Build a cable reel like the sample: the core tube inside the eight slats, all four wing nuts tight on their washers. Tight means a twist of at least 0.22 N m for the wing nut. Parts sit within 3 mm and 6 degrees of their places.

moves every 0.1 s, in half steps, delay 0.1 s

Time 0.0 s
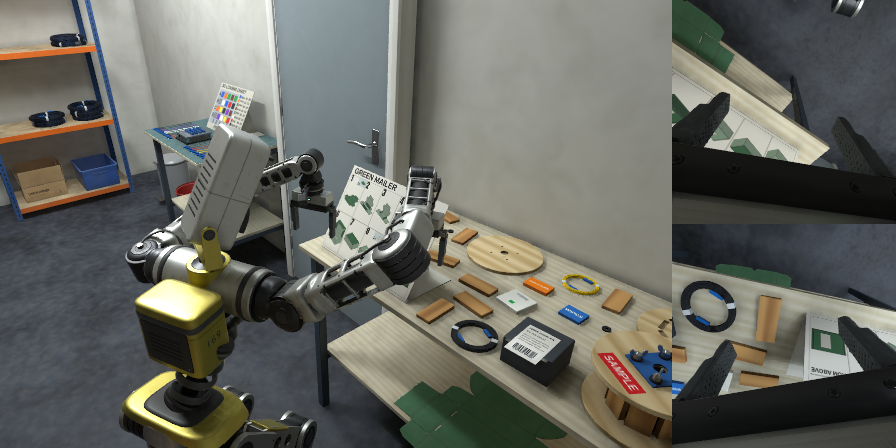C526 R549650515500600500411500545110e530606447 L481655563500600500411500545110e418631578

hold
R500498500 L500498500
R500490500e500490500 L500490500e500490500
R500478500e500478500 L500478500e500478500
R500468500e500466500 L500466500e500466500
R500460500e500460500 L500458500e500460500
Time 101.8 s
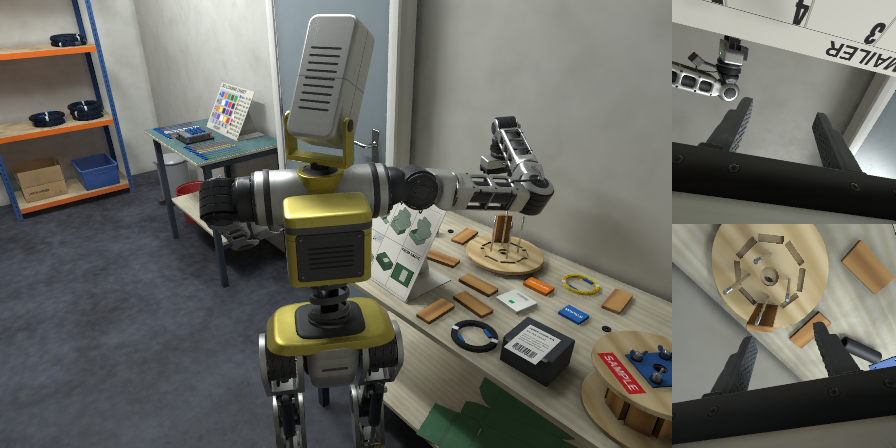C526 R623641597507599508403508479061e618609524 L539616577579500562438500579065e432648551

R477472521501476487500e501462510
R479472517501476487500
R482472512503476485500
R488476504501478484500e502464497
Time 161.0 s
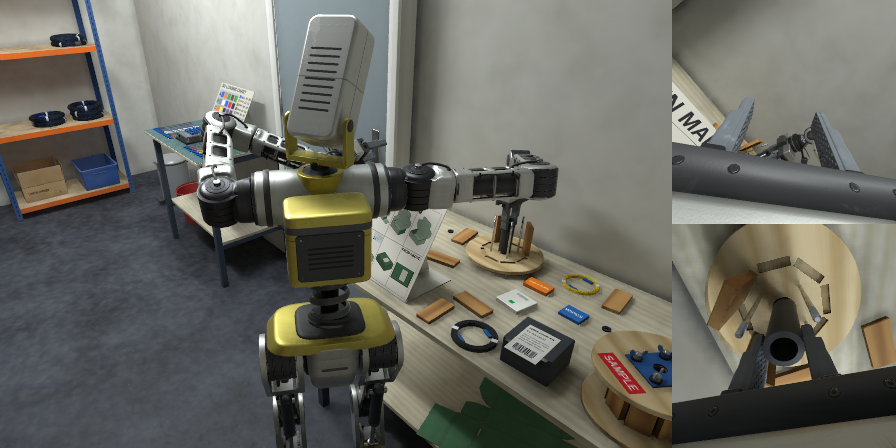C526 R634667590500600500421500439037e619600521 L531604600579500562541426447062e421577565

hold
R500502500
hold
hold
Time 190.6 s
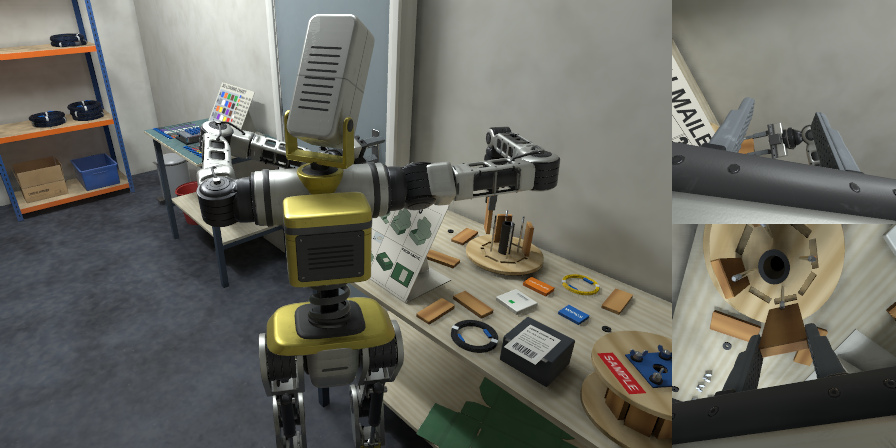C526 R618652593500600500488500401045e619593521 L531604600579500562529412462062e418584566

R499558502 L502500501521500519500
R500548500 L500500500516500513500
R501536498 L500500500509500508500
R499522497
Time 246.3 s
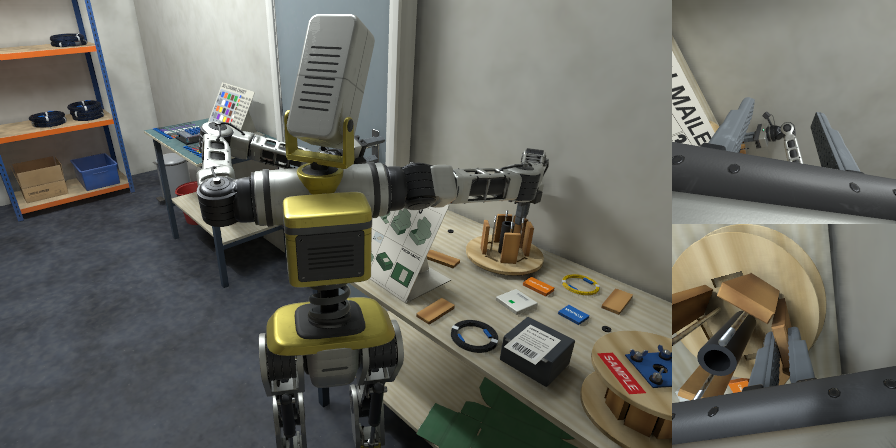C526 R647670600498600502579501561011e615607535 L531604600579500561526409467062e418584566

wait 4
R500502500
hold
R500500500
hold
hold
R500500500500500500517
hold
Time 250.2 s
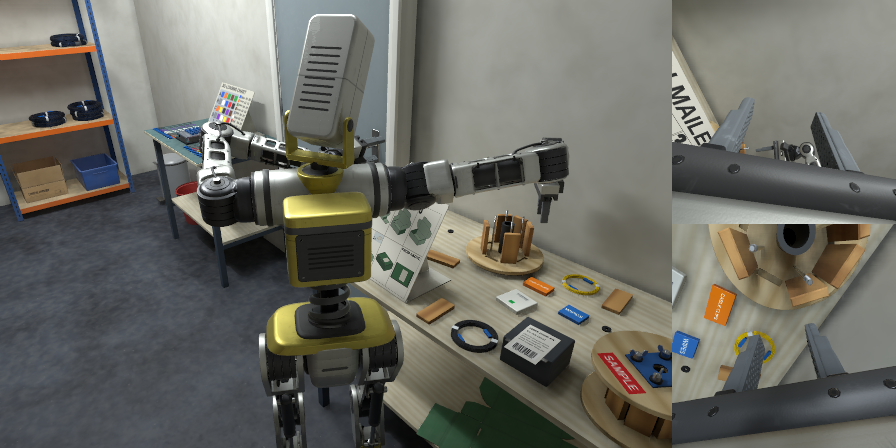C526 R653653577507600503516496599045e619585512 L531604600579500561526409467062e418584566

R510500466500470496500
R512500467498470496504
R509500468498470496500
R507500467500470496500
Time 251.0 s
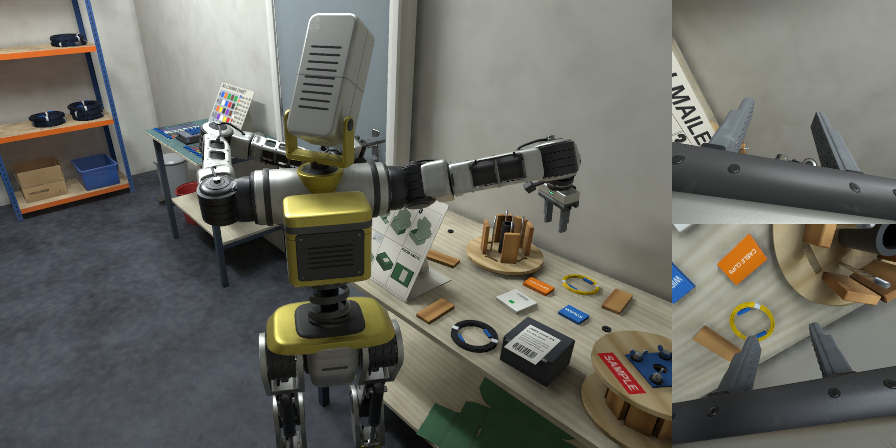C526 R657654563512599507469497595053e617579499 L531604600579500561526409467062e418584566

R510500466499470497500
R510500466500470496504
R513504465500472496500
R518510461500474496500
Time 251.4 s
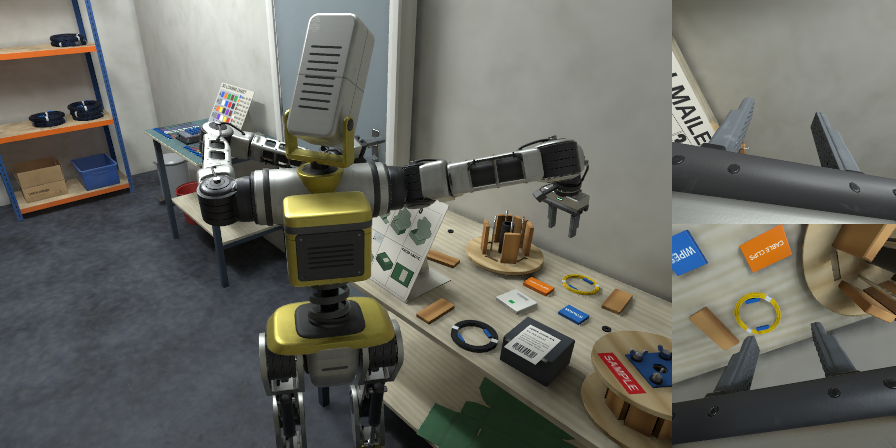C526 R659654555513599510449498586057e615577493 L531604600579500561526409467062e418584566

R525520461502480494500
R532530458502486494500
R538536456503492495500
R543540456504494493504
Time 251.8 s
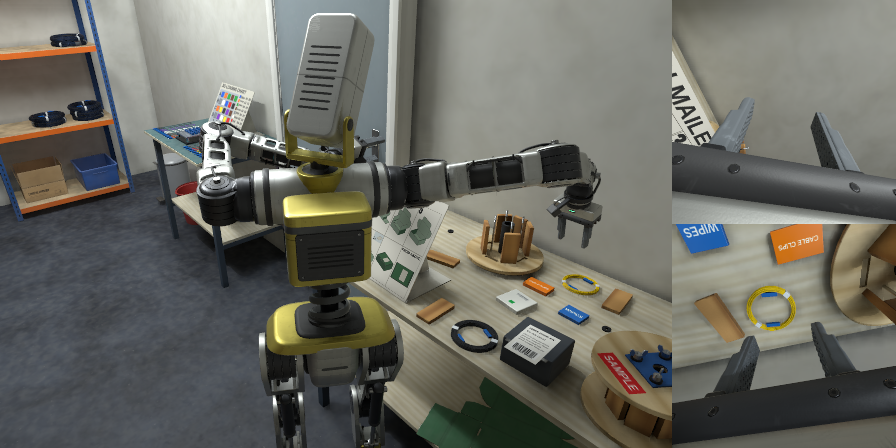C526 R665659547516598513438500578057e614578488 L531604600579500561526409467062e418584566

R543544456504496493500
R541544455504496493500
R541544455506496494497
R542546453506496494500
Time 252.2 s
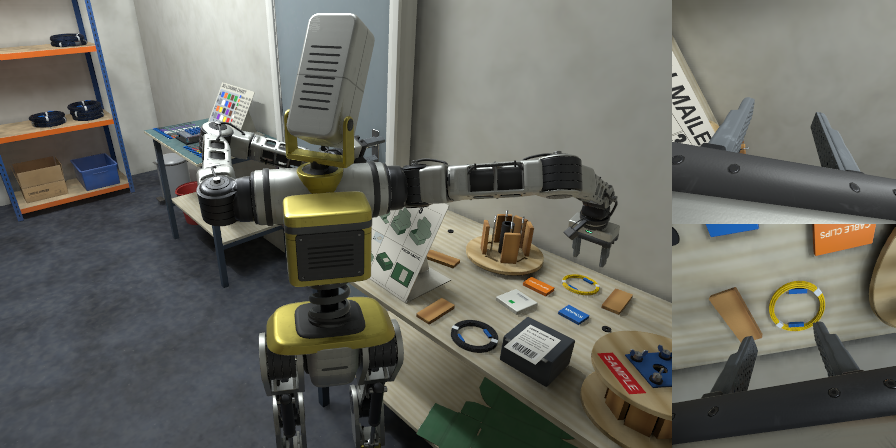C526 R674668537520597517435500576061e614583485 L531604600579500561526409467062e418584566

R542546453504496493500
R541544455504496493500
R536540459504496493500
R530534465503498495500
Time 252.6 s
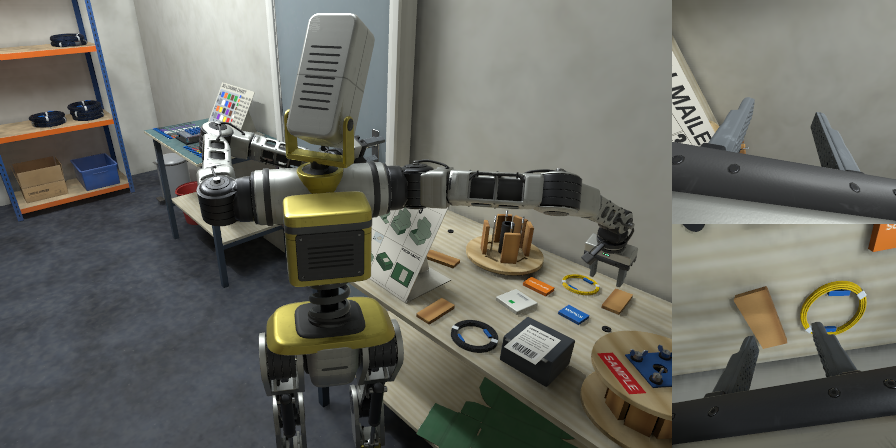C526 R683678527523595522432500574058e614592483 L531604600579500561526409467062e418584566

R522524474502498497500
R515514484
R507506493
R501502498
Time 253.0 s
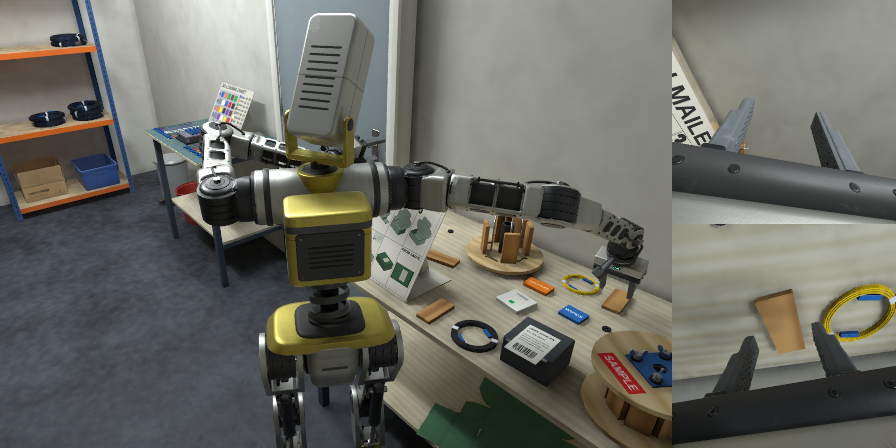C526 R687682522525594523431500573058e614598482 L531604600579500561526409467062e418584566

hold
hold
R501504498
R503510499
R502518501
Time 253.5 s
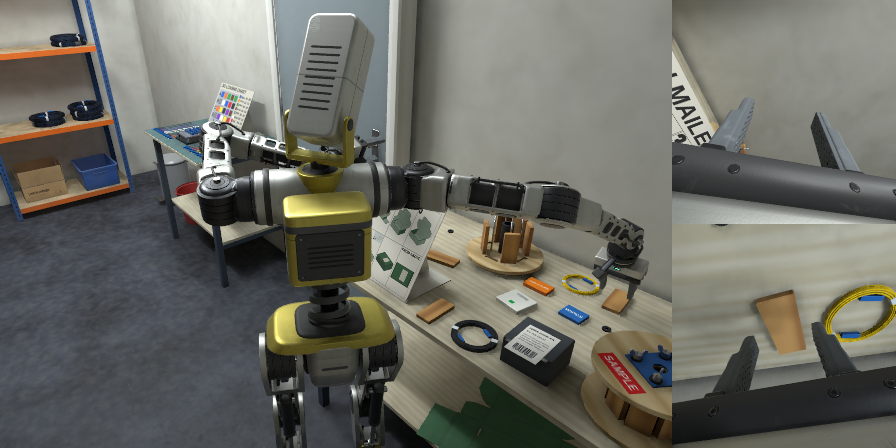C526 R687683522525594523431500573058e614599482 L531604600579500561526409467062e418584566

R500524500500498500500
R498530499
R499536497501498498500
R501534498
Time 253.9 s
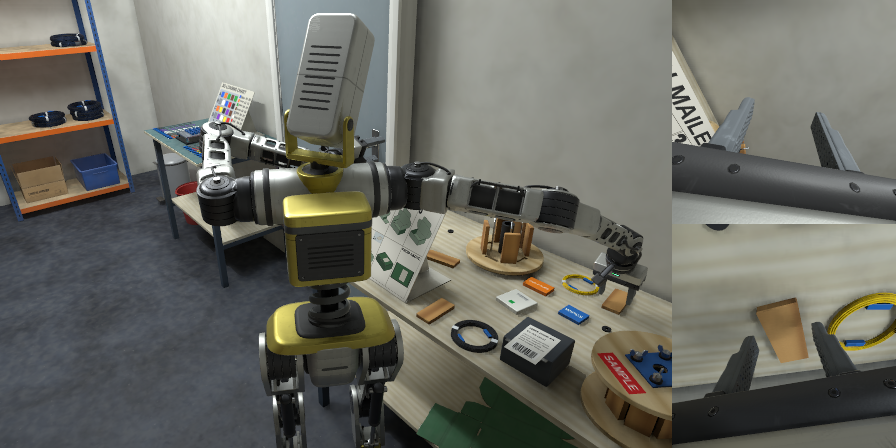C526 R687688522525594524431500572058e615603484 L531604600579500561526409467062e418584566

R502528497500498500500
R501520498
R499512497
R500506500
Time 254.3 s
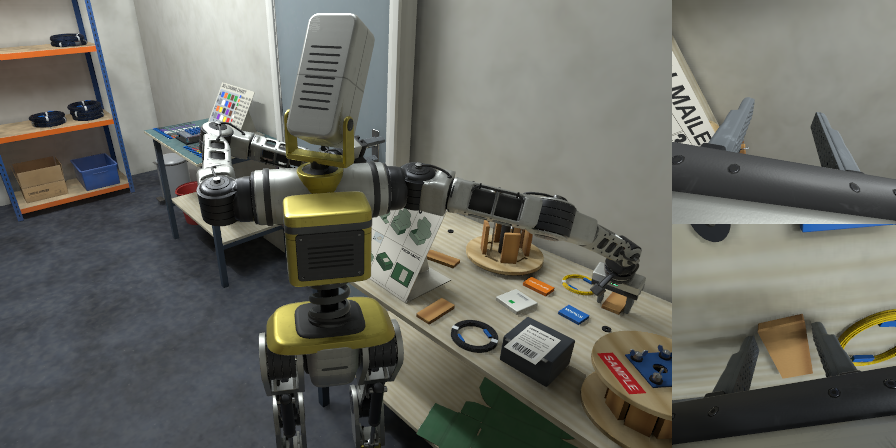C526 R687694521525594524430500571058e615608485 L531604600579500561526409467062e418584566

hold
R500500500
hold
R500500500500500500460
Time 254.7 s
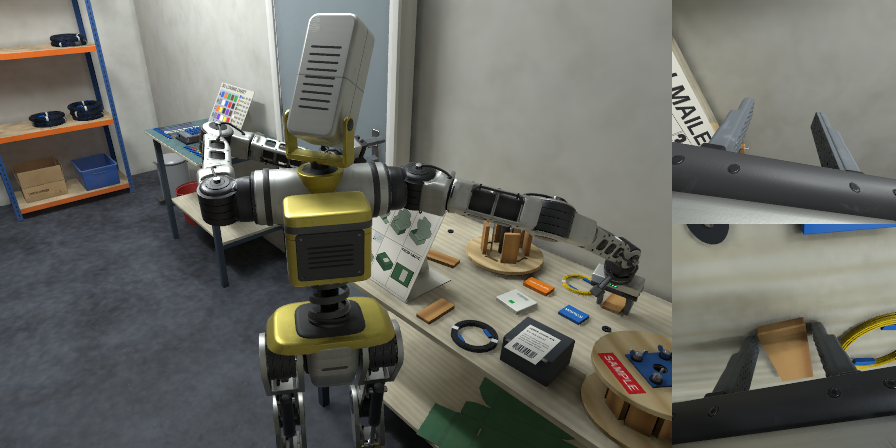C526 R687695521525594524430500571058e615608485 L531604600579500561526409467062e418584566

R500500500500500500460
R500500500500500500460
R500500500500500500490
R500500500500500500490
R500500500500500500490
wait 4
R500494500
R500484500
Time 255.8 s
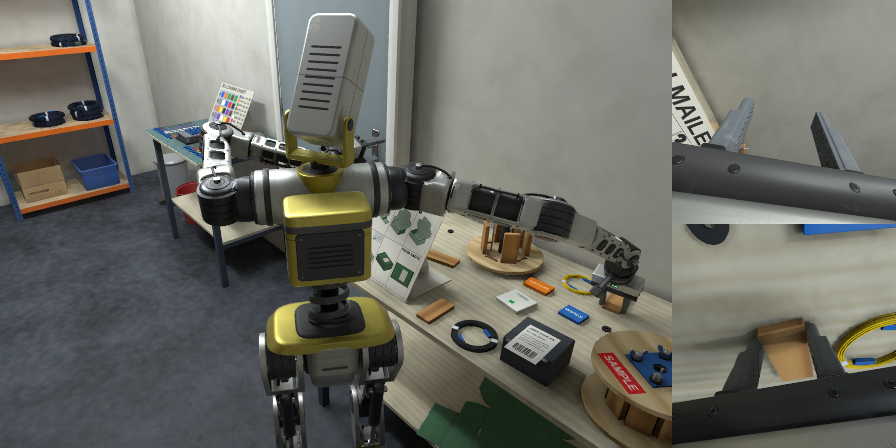C526 R687695521525594524430500571045e615608485 L531604600579500561526409467062e418584566

R499472502
R496464502
R488454507500498500500
R479446510499494502500
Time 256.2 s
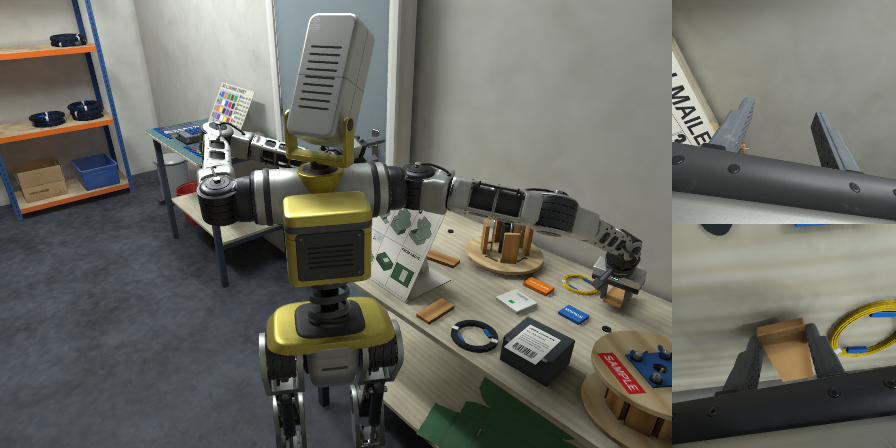C526 R687688522525594524430500571045e615604483 L531604600579500561526409467062e418584566

R467440514498492503500
R459440519498490503500
R454442523496488502500
R452444523496486502500
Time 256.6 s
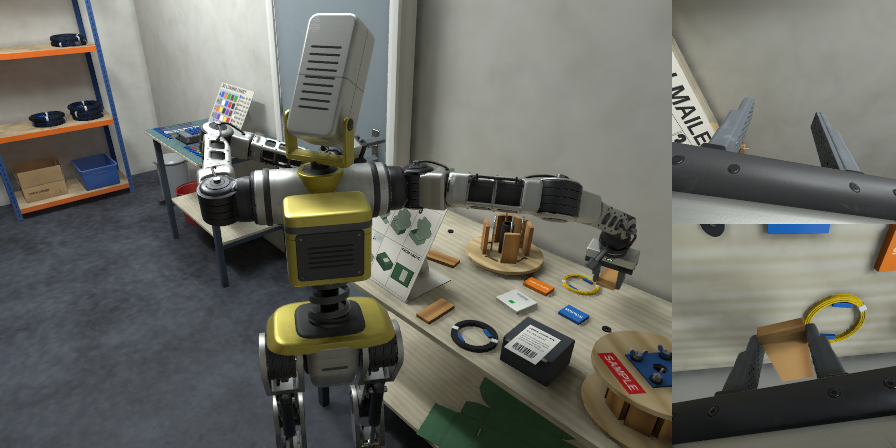C526 R679676525522595524425500567045e613593478 L531604600579500561526409467062e418584566

R450442522497486505500
R451442521497486505500
R450444522498486503500
R449448527498484503500
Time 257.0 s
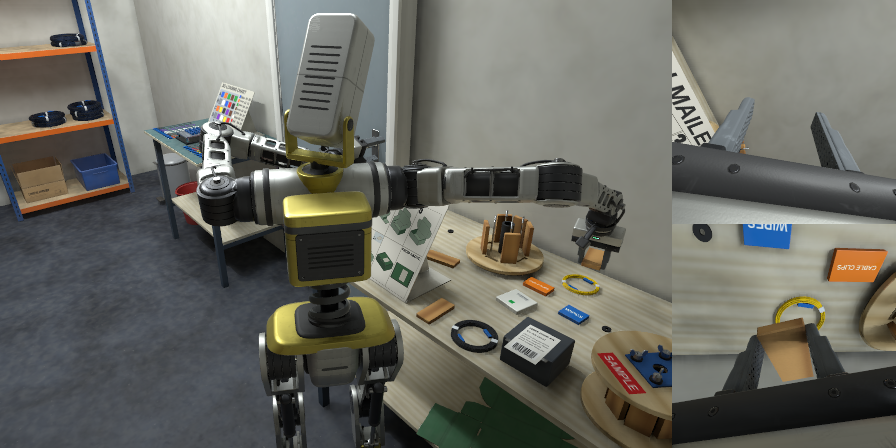C526 R669663530517596523419500558045e609583475 L531604600579500561526409467062e418584566

R451452532498484503500
R452458541499484502500e492472505
R452466548502482501500e495476508
R451472554502480501500e499486509
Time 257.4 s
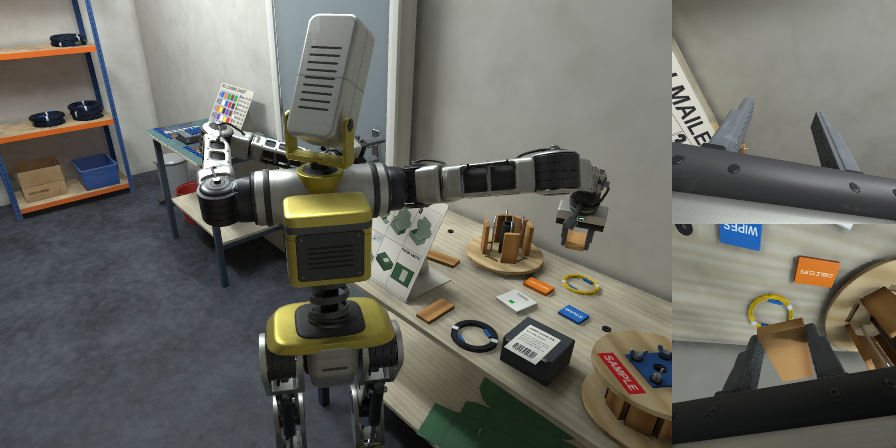C526 R658653538513596523412500548045e607576473 L531604600579500561526409467062e418584566

R451472554502480501500
R451470554502480501500
R450470556503480499500
R449470557503480499500
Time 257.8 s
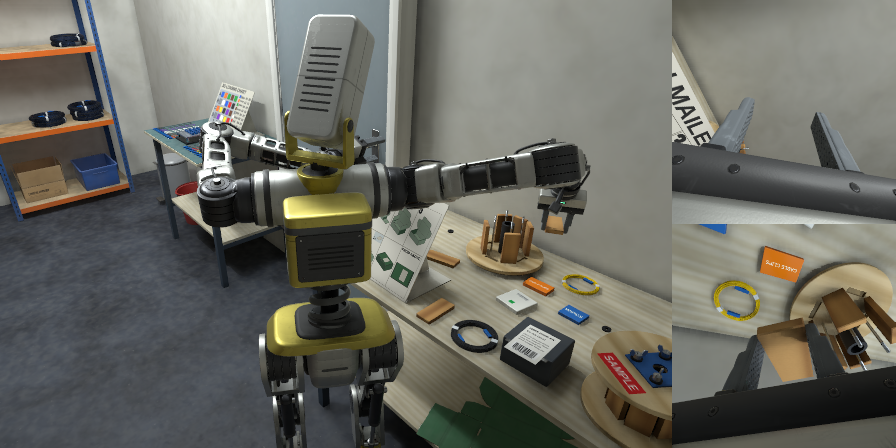C526 R648647549509596526406499535045e607573475 L531604600579500561526409467062e418584566

R452472559503480499500
R452472559502480501500
R451472557502480501500
R448472555503480499500
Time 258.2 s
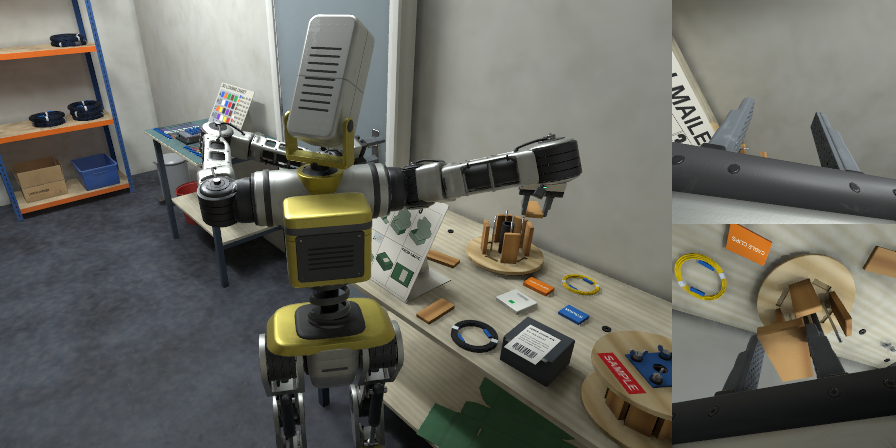C526 R637641562505596529402499520045e608573480 L531604600579500561526409467062e418584566

R448474555504480500500
R450476556503480502500
R451476557502480501500
R451474554503480499500
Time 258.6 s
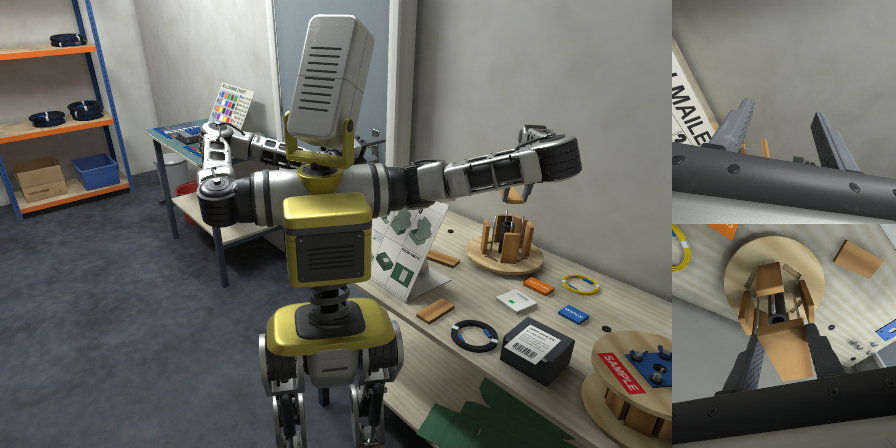C526 R626635574500595531400499506045e611573486 L531604600579500561526409467062e418584566

R451472554503480499500
R451472557503480499500
R451474557503480499500
R451472557503480499500
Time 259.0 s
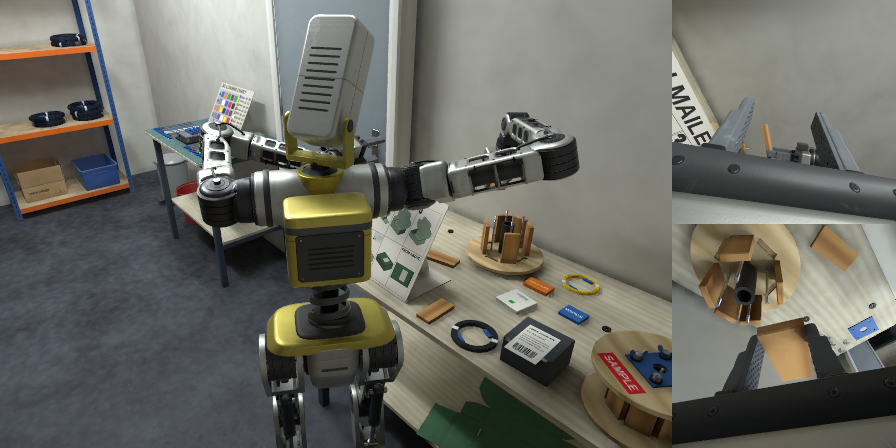C526 R616629586496595532400499490045e615576495 L531604600579500561526409467062e418584566

R450472556502480501500
R448472555502480501500
R447474549504482500500
R441476540508482503500
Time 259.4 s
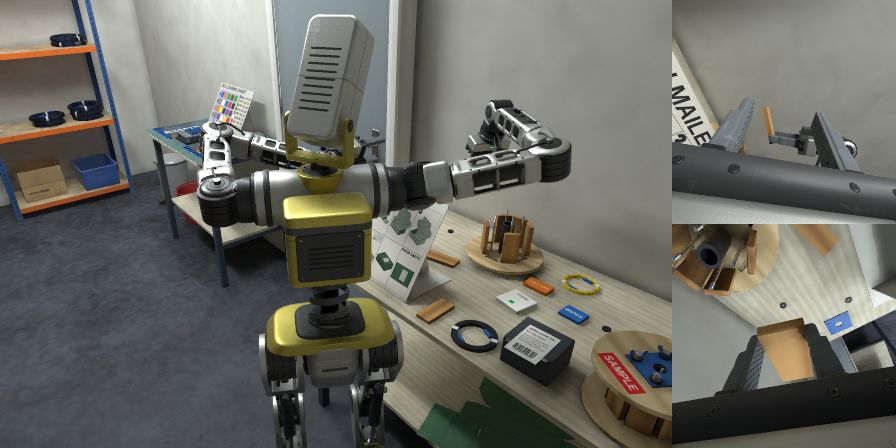C526 R605623598491594532403499476045e618582507 L531604600579500561526409467062e418584566

R433478526511482505500
R426478514513484506500
R424478503516484508500
R421480497518484509500
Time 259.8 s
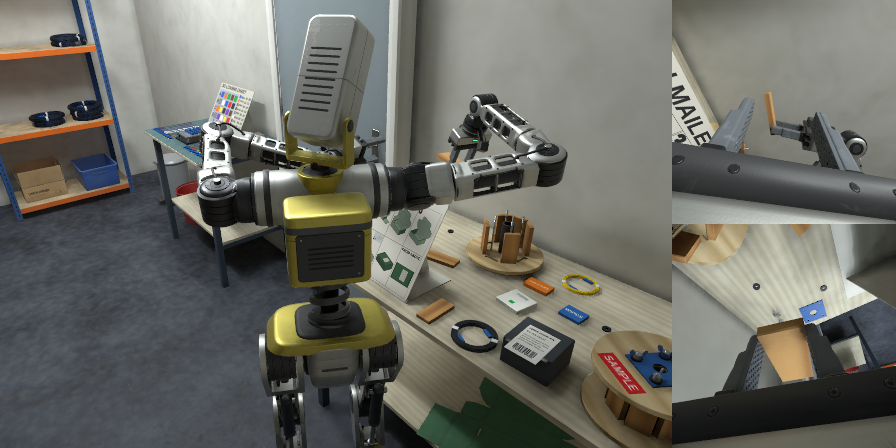C526 R590619603484591539407499464045e619587515 L531604600579500561526409467062e418584566

R421480494517484511500
R422480495515484510500
R423482498517486511500
R422484495517486511500
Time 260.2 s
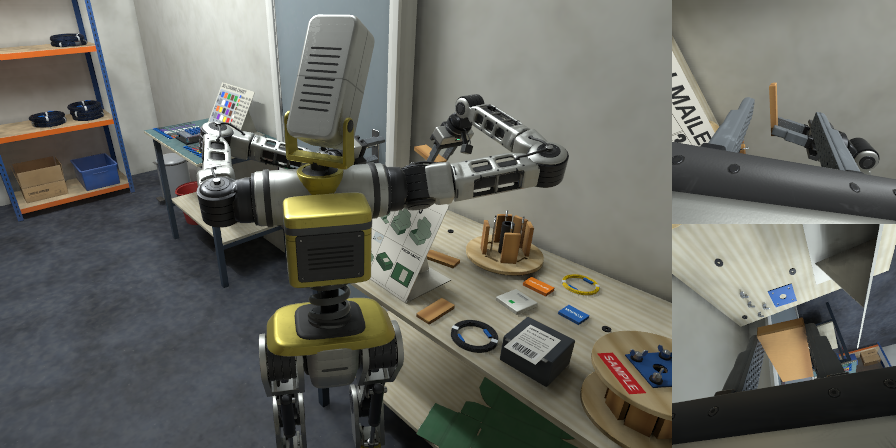C526 R573614602473584547412498453045e619587513 L531604600579500561526409467062e418584566

R419484493518484509500
R419482493518484509500
R423484491515486510500
R430486486513488509500
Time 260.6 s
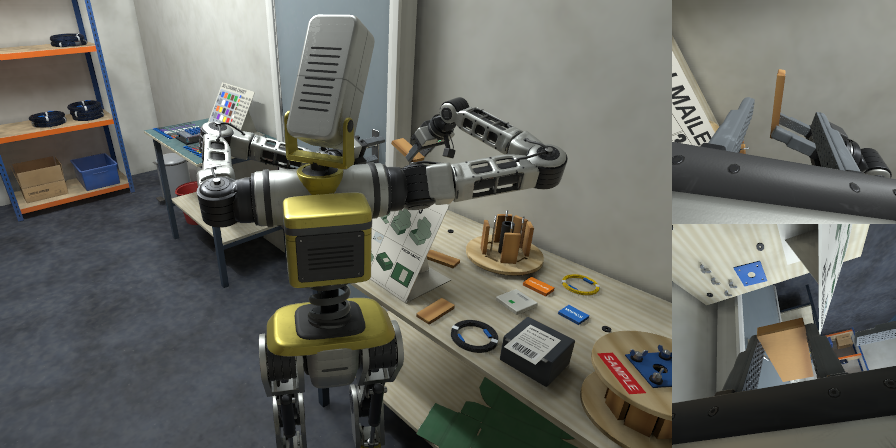C526 R556611600462575554417499444045e619589515 L531604600579500561526409467062e418585566

R440492483510492507500
R448494478507494504500
R454496475
R460498474
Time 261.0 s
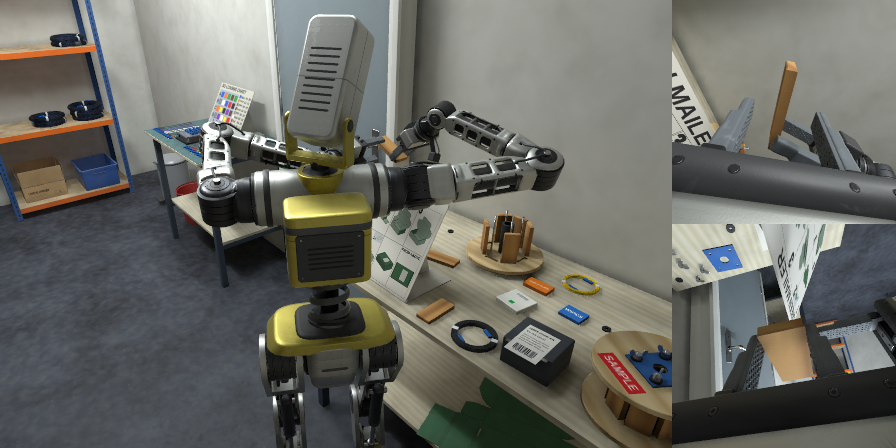C526 R544609596456570556421500439045e619591519 L531604600579500561526409467062e418584566

R464500474
R470500476
R479498481
R488498490
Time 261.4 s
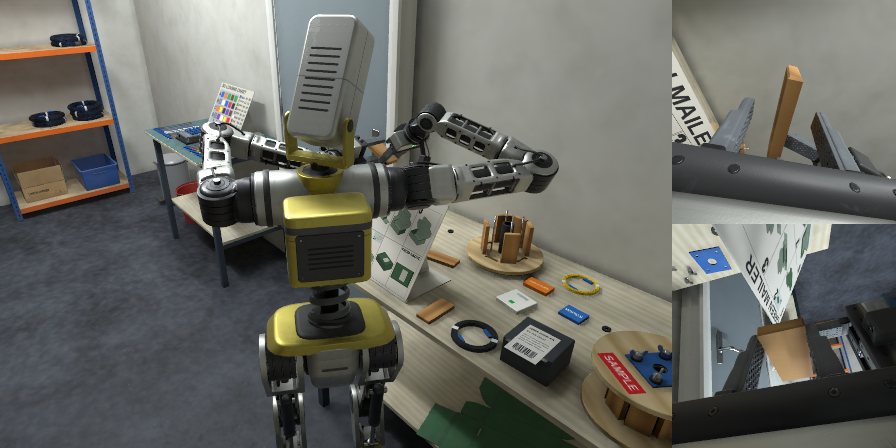C526 R537609591456570556421500439045e619595524 L531604600579500561526409467062e418584566

R493500496
hold
hold
hold
L500500500500500500460
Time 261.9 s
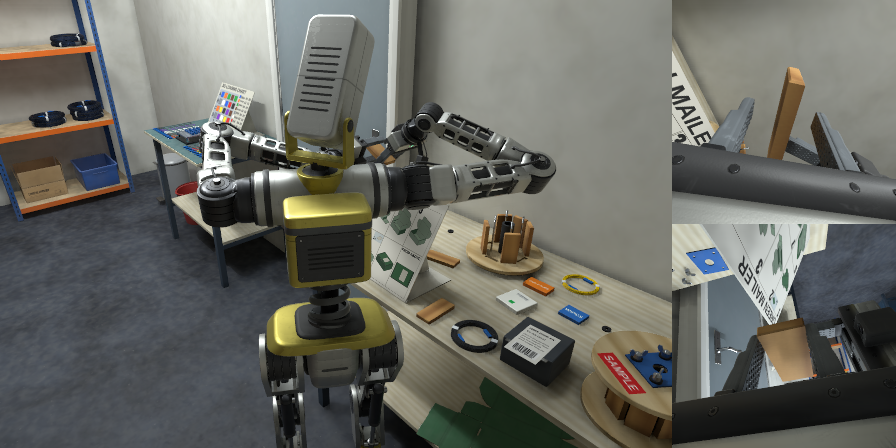C526 R535609590456570556421499439045e618597527 L531604600579500561526409467062e418584566

L500500500500500500460
L500500500500500500460
L500500500500500500470
hold
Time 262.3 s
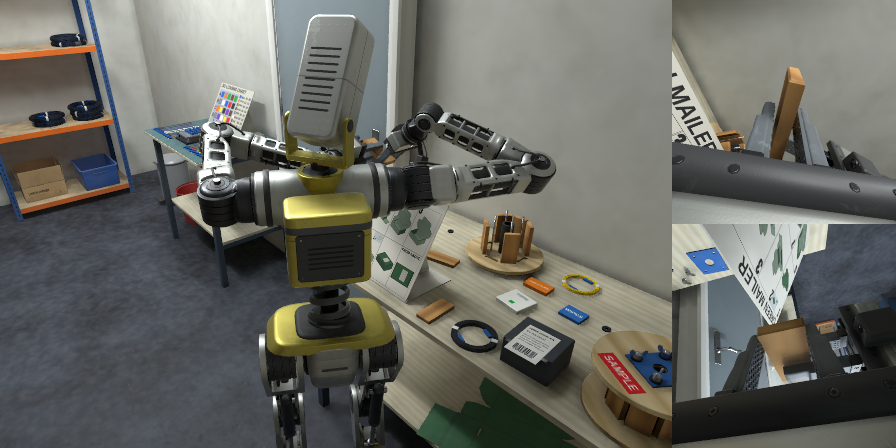C526 R535609590456570556421499439045e618597527 L531604600579500561526409467011e418584566

hold
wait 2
R500500500500500500519
hold
hold
